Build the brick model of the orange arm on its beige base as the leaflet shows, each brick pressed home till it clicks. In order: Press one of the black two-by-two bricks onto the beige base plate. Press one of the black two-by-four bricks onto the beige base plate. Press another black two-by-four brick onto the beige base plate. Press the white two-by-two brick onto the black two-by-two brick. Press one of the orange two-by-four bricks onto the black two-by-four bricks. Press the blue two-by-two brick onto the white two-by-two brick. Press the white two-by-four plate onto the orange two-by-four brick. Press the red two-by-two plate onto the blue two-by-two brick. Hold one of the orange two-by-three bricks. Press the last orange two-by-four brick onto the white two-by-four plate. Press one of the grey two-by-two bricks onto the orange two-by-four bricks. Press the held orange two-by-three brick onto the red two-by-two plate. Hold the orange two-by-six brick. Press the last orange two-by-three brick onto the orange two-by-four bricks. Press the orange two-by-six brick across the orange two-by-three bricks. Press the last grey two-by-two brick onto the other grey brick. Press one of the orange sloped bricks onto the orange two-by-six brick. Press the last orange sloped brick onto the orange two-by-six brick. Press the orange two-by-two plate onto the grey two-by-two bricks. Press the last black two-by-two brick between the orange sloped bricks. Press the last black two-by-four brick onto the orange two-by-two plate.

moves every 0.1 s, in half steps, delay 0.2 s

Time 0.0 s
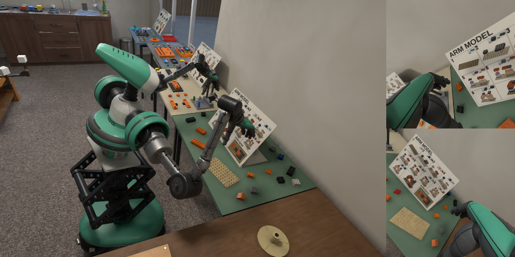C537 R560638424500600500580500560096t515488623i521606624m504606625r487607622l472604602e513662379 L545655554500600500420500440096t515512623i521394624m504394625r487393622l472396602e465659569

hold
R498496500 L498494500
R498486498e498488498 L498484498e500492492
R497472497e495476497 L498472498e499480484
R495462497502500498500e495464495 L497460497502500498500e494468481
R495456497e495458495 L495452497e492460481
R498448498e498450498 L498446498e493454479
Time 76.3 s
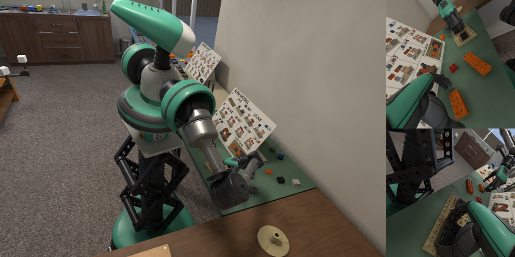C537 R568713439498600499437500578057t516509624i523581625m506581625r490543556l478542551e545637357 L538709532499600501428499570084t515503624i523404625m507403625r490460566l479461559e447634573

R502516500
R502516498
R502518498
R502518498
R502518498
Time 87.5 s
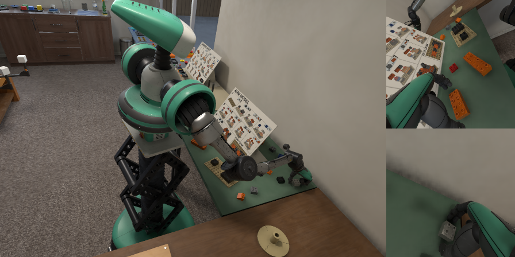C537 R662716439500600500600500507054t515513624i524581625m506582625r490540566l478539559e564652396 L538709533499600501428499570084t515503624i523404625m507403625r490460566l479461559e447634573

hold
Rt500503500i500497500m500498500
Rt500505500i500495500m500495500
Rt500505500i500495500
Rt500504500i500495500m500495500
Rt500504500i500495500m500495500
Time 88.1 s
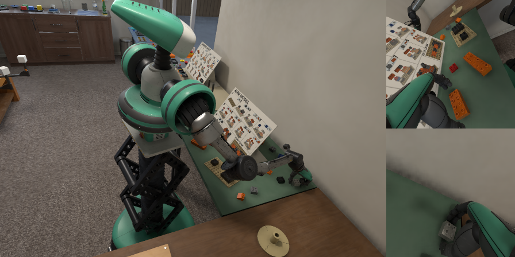C537 R662716439499600500600501507045t515517624i524576625m506577625r490540566l478539559e564652396 L538709533499600501428499570084t515503624i523404625m507403625r490460566l479461559e447634573

Ri500495500m500495500
Rt500504500i500495500m500495500
Rt500504500i500495500m500495500
Rt500504500i500495500m500495500
Rt500504500i500495500m500495500
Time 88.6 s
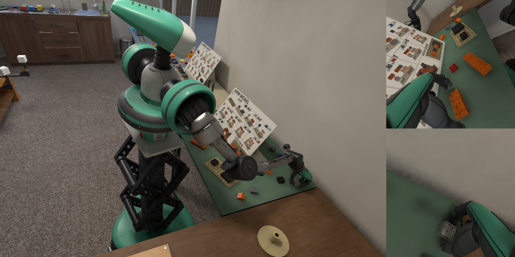C537 R662716439499600500600501507031t515523624i524568625m506569625r490540566l478539559e564652396 L538709533499600501428499570084t515503624i523404625m507403625r490460566l479461559e447634573

Rt500499500i500495500m500495500
Rt500506499i499498499m500498499
Rt501519495i499493498m500494497r500500497l501501498
Rt503531490i498489496m500490495
Rt503531489i498486495m500487494r500500497l501501497
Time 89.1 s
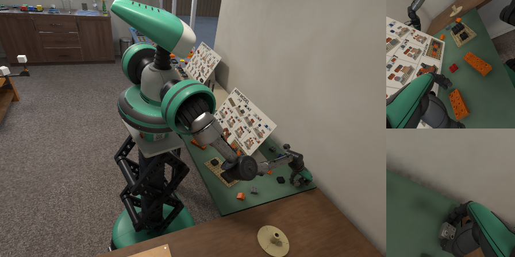C537 R662716439499600500600501507027t515525624i524566625m506567625r490540564l479539558e564652396 L538709533499600501428499570084t515503624i523404625m507403625r490460566l479461559e447634573

Ri498484495m499485494r500500497
Rr500500497l500500498
Rr500500497l500500498
Rr500500497l500500498
R500498500
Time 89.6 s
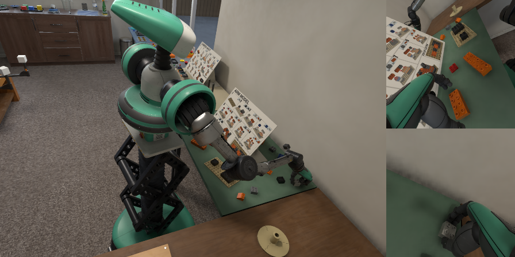C537 R662716439499600500600501507026t515525624i524566625m505566625r490540560l479540555e564652396 L538709533499600501428499570084t515503624i523404625m507403625r490460566l479461559e447634573

R500490500r500501497l500501498
R500480498
R496472499500498500500
R488468501500494500500r499501499l500501499
R477464499500488500500
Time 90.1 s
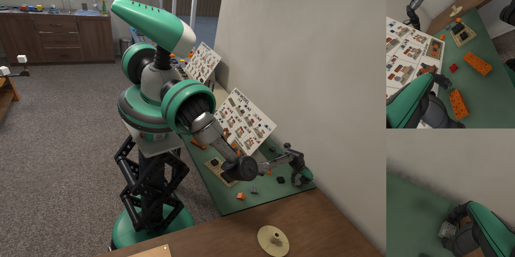C537 R661712439500600500600501507026t515526624i524566625m505566625r490541557l479541552e564652395 L538709533499600501428499570084t515503624i523404625m507403625r490460566l479461559e447634573

R467462497500482500500
R456468497500476500500r500502499l500500499
R448476495500472500500e482480434
R439484493500468502500
R433490494500464502500
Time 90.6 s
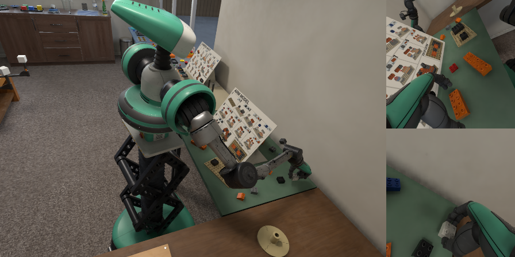C537 R652703439501600499597500525025t515526624i524566625m505566625r490543556l478542551e560649381 L538709532499600501428499570084t515503624i523404625m507403625r490460566l479461559e447634573

R432490496500464502500
R432494496500464502500
R431496494502464502500
R433496492502464502500
R433492492500464502500
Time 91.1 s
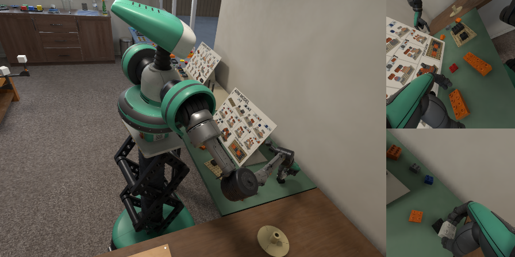C537 R632701437500600500581500558025t515526624i524566625m505566625r490543556l478542551e554639365 L538709533499600501428499570084t515503624i523404625m507403625r490460566l479461559e446634573

R433488494500464502500
R432488496500462502500
R432488496500464502500e509406476
R433492502500464502500e501434484
R436498508500462502500e484486485
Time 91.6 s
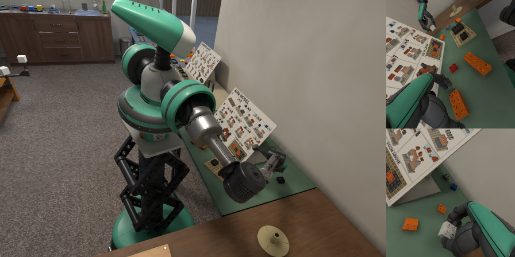C537 R613699436500600499558500582025t515526624i524566625m505566625r490543556l478542551e553619355 L538709532499600501428499570084t515503624i523404625m507403625r490460566l479461559e446634573

R442496508502464500500e474512485
R443498510500464500500
R448492515500464500500
R446500516500464502500
R448500517500464502500
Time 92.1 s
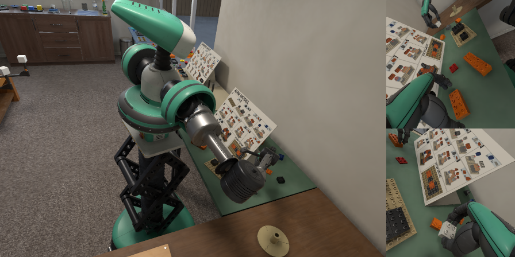C537 R599698439501600500530500595025t515526624i524566625m505566625r490543556l478542551e548619352 L538709533499600501428499570084t515503624i523404625m507403625r490460566l479461559e446634573

R448498517500464502500
R450498517500466500500
R448500517500466500500e522478509
R448500517500464500500
R447500518498464502500e519488512
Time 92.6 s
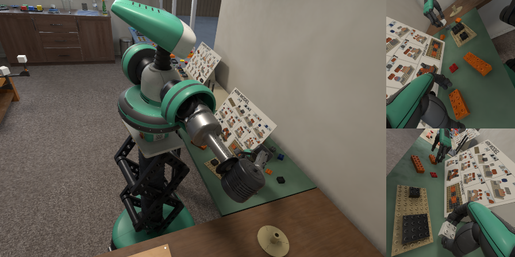C537 R584698444501600500494500600025t515526624i524566625m505566625r490543556l478542551e551616353 L538709532499600501428499570084t515503624i523404625m507403625r490460566l479461559e446634573

R445500522500464502500
R440502527502464500500
R438506534500466502500
R439504542500466502500
R441508549500466500500
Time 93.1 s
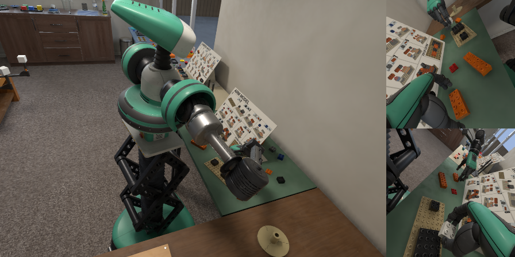C537 R570699451500600500464500593025t515526624i524566625m505566625r490543556l478542551e552624355 L538709532499600501428499570084t515503624i523404625m507403625r490460566l479461559e447634573

R443514549500470500500t502529490m500486495
R452518543500476500500
R464522530500482500500
R478522519500488500500
R488520513500492500500
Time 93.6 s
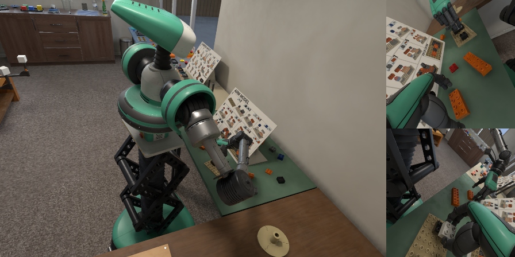C537 R555703463500600500441501580025t515525624i524566625m506566625r490543556l478542551e550643365 L538709533499600501428499570084t515503624i523404625m507403625r490460566l479461559e447634573

R495516507
R498514500
hold
hold
hold
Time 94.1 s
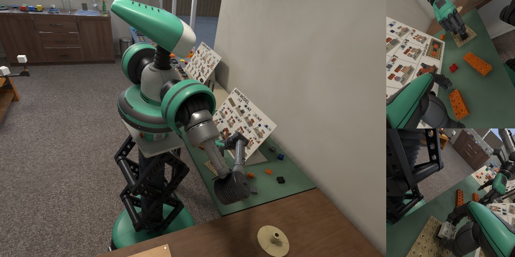C537 R554707464501600500439501579025t515525624i524566625m506566625r490543556l478542551e550646367 L538709533499600501428499570084t515503624i523404625m507403625r490460566l479461559e447634573

hold
hold
R500500500
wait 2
R500500500
R500502500500500502500
R500504500
R500506500502502502500
R500506500
hold
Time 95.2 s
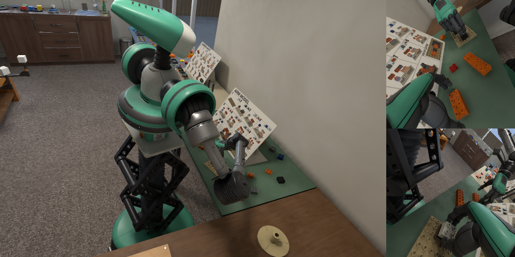C537 R554708464500600500439500579025t515525624i524566625m506566625r490543556l478542551e549646367 L538709533499600501428499570084t515503624i523404625m507403625r490460566l479461559e447634573

R502502500
hold
R500502498
R500504498
R500506498
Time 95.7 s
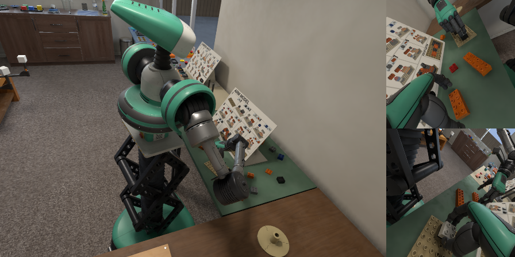C537 R554708464499600501439499580025t515526624i524566625m506566625r490543556l478542551e549646367 L538709533499600501428499570084t515503624i523404625m507403625r490460566l479461559e447634573

R500508498
hold
R502508498
R502508498
R500510498
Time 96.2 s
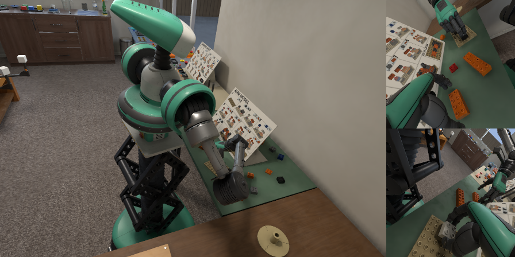C537 R554709464499600501439499580025t515526624i524566625m506566625r490543556l478542551e549647367 L538709533499600501428499570084t515503624i523404625m507403625r490460566l479461559e447634573

R500510498
R500510500
R500510500
hold
R500510500
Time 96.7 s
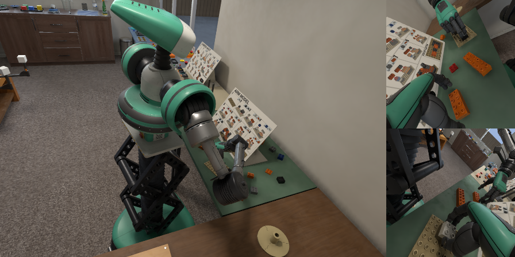C537 R554710464499600501439499580025t515525624i524566625m506566625r490543556l478542551e549647367 L538709532499600501428499570084t515503624i523404625m507403625r490460566l479461559e447634573

R502512500
R502514500
hold
R502516498
R502518498
R502500502500500500500
R502500500
hold
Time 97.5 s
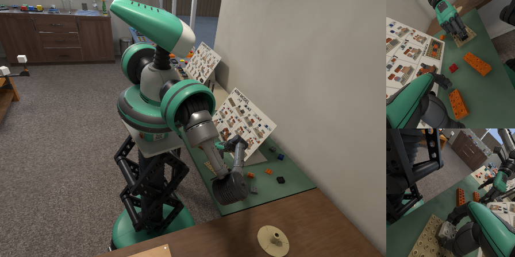C537 R554709464500600501439499579025t515525624i524566625m506566625r490543556l478542551e549647367 L538709532499600501428499570084t515503624i523404625m507403625r490460566l479461559e447634573

hold
hold
hold
R500500500
hold
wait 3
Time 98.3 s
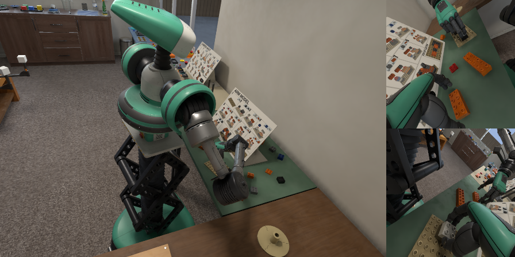C537 R555709464499600501439499579026t515525624i524566625m506566625r490543556l478542551e549647367 L538709533499600501428499570084t515503624i523404625m507403625r490460566l479461559e447634573

Rt501516496i499492498m500492497
Rt500499500i500499500m500499500
Ri500501500m500501500
Rt500499500i500502500m500502500
Rt500499500i500502500m500502500
Rt500498500i500503500m500503500
Rt500493500i500508500m500508500r500498503l500499503
Rt500492500i500510500m500510500r500499503
Rr500498506l501498506
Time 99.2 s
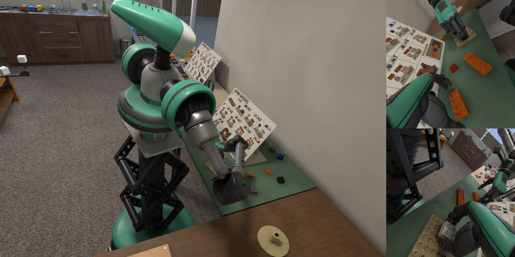C537 R555710464500600501439499579036t515520624i524571626m506572625r490543556l478541551e549647367 L538709532499600501428499570084t515503624i523404625m507403625r490460566l479461559e447634573

Rr500499504
Rl500500503
Rr500500502l500500502
Rr500500502
Rr500500502
Rr500500502l501500501
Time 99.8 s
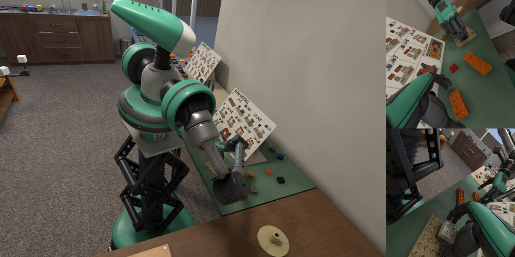C537 R555710464499600501439499579050t515514624i524579626m506579625r490541565l479539559e549647367 L538709533499600501428499570084t515503624i523404625m507403625r490460566l479461559e447634573

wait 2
R500494500r500499501
R500486498498500500500
R498476498
R498466498
R507460492500504500500
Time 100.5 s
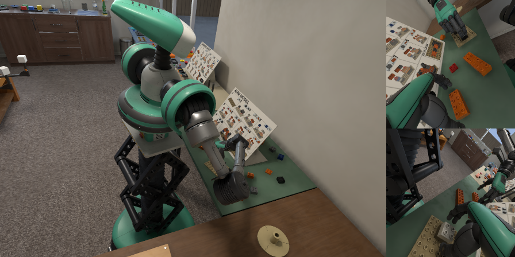C537 R554706464499600501439499580050t515514624i524579626m506579625r490540566l479539559e550646367 L538709533499600501428499570084t515503624i523404625m507403625r490460566l479461559e447634573

R517460482498510502500
R527464474498518502500
R540468465498522502500
R547474453498526502500
R552478448497530505500
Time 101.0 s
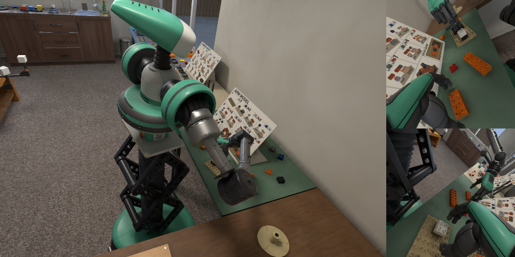C537 R561696457498600500451499587050t515514624i524579626m506579625r490540566l479539559e552635360 L538709533499600501428499570084t515503624i523404625m507403625r490460566l479461559e447634573

R544484456497526505500
R530488467498518502500e532380497
R521490475498516502500e547354521 Le500500500
R525490474498518500500
R533492464498522502500
